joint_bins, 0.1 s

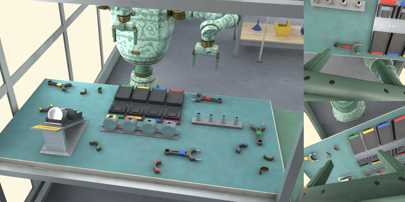R joints 125 11 -102 107 145 -91 116, 347 12 332, 0 0 -100, 0 100 0, 110. L joints 60 89 -50 113 130 -116 63, 355 462 257, 1 0 -100, 0 -100 0, 110. Torso joints 399. Base. Camera 1989 671 1152, -79 -24 -57, -30 95 1

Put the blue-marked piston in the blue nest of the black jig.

128 127 128 127 128 128 128 255 128 128 128 127 128 128 127 255 128 137 147 120
